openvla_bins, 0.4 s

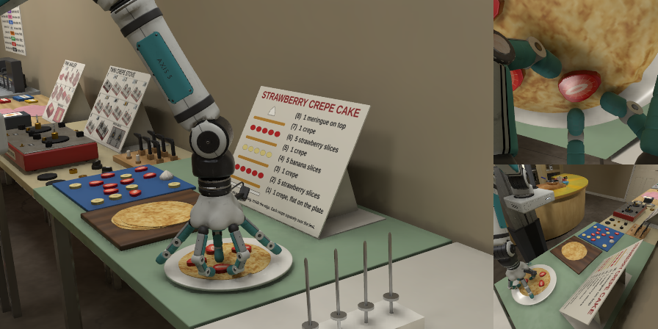R -49 193 1305, 5 96 26, 9 26 -96, 49, tips 0 -33 134, 111 -36 131, 19 26 134, -19 26 135, -111 -36 131. Base. Camera 544, -6 -96 -26

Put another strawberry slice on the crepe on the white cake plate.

101 104 169 128 113 123 83 128 128 128 128 128 128 128 128 128 128 128 128 127 128 127 128 128 128
